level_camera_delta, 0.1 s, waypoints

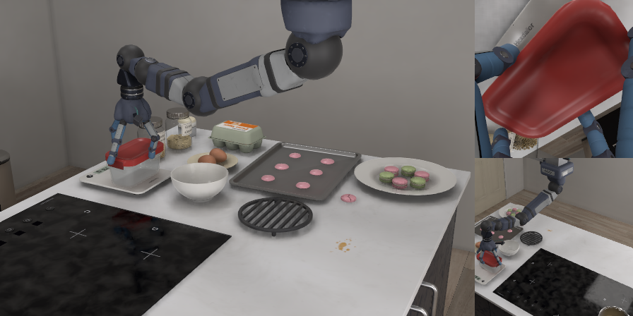R -286 555 1544, -4 100 4, -88 -6 47, 91, tips 0 -56 146, 99 0 141, 0 51 146, -101 0 140. Base. Camera 651, 0 35 94, 100 1 0

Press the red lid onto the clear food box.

R500504499501500506486t500529494i501500499m500461488r499500499 B500500500
